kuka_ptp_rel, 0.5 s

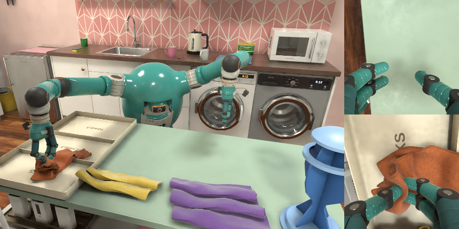R joints 123 84 -78 58 -86 96 33, 618 -512 875, 9 -6 -99, -85 52 -11, 0, tips 0 -8 142, 12 9 145, -12 8 145. L joints 155 66 -104 78 -60 97 10, 577 218 954, -3 1 -100, 86 -50 -3, 38, tips 0 28 145, 12 -27 147, -12 -27 147. Torso joints 275. Base. Camera 1489 -248 1408, -89 22 -41, 24 97 1

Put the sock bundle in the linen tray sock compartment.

R: PTP_REL {A1 -3.28, A2 1.44, A3 -0.53, A4 4.45, A5 3.91, A6 0.25, A7 2.57}
L: PTP_REL {A1 -0.13, A2 0.01, A3 -0.04, A4 0.08, A5 -0.02, A6 -0.14, A7 0.00}
L: GRIP(37.8)
SET_torso({t1 1.0})
